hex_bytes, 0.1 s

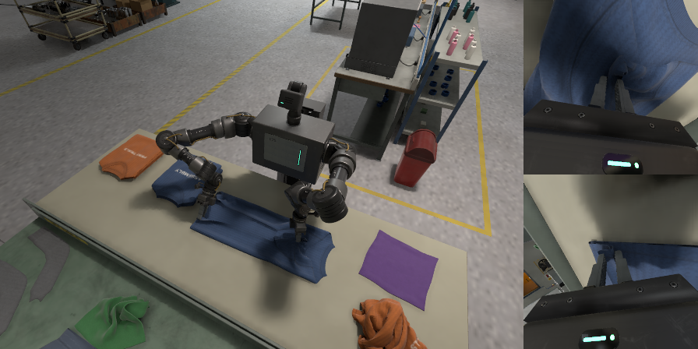R -292 1169 829, -30 75 -60, 33 67 67, 17. L 192 1162 705, 1 97 -22, 1 -22 -97, 17. Base. Camera 2016, 1 72 70, 100 -2 0

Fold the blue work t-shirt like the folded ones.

7FF7FD7EE800800800C677FC8057F282D806801C6A800800800
